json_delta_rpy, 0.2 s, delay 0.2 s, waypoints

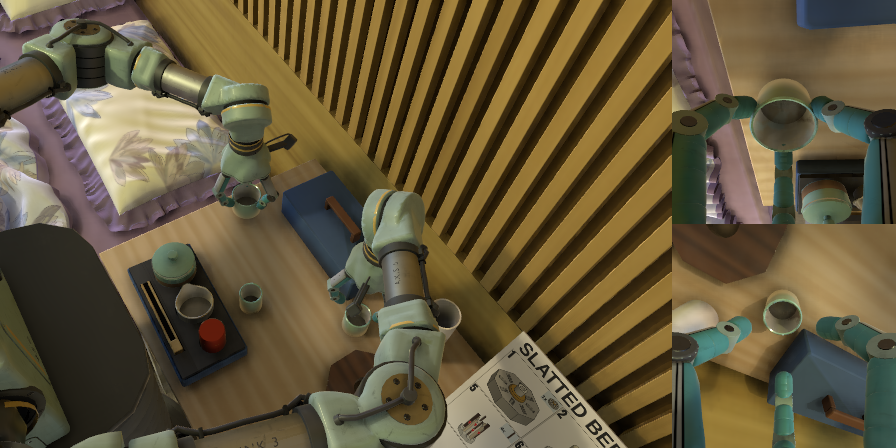R 569 -114 879, -1 0 -100, 0 100 0, 63, tips 0 -40 147, 34 20 146, -34 19 146. L 517 200 840, 0 0 -100, 44 -90 0, 51, tips 0 34 146, 29 -17 146, -28 -17 146. Camera 182 -389 1741, 41 40 -82, 81 -57 13

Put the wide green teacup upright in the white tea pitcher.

{"right": {"position": {"x": -0.3, "y": -0.1, "z": 0.2}, "index": {"index_x": -1.0, "index_y": -0.3, "index_z": -0.1}, "middle": {"middle_x": 0.8, "middle_y": -0.5, "middle_z": -0.1}}, "left": {"position": {"x": -17.8, "y": -16.8, "z": 42.0}, "rotation": {"roll": 0.0, "pitch": 0.1, "yaw": 0.0}, "grip": 0.25, "thumb": {"thumb_x": 0.0, "thumb_y": -24.2, "thumb_z": -9.5}, "index": {"index_x": -29.4, "index_y": 17.8, "index_z": -15.3}, "middle": {"middle_x": 28.7, "middle_y": 16.9, "middle_z": -15.1}}}
